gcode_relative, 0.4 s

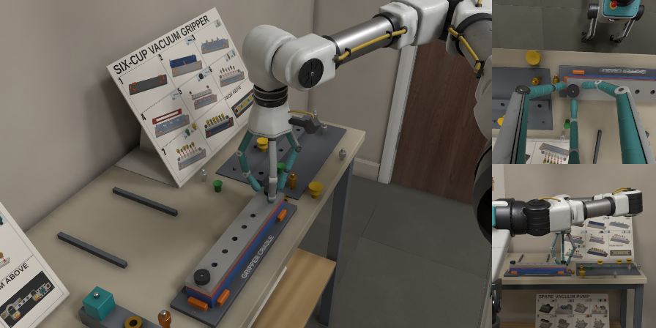R 467 -283 60, 0 0 -100, 47 88 0, 38, tips 0 -25 199, 22 13 200, -22 13 199. Base. Camera 149 382 659, 39 -71 -59, -88 -47 -2

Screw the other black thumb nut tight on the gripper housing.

G91 G1 X-0.7 Y-2.1 Z1.1
